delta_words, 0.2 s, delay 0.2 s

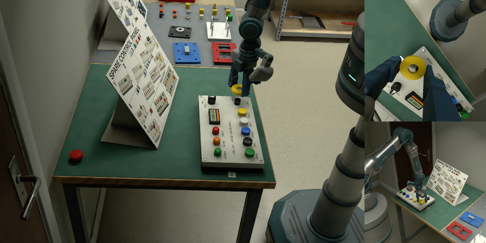R 251 816 1151, 4 100 -5, 56 -7 -83, 54. Base. Camera 911, 3 64 77, 100 -4 0

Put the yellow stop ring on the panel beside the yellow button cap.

R left 2 down 7 near 23 tipnear 2 ccw 5 tipright 1 close 10
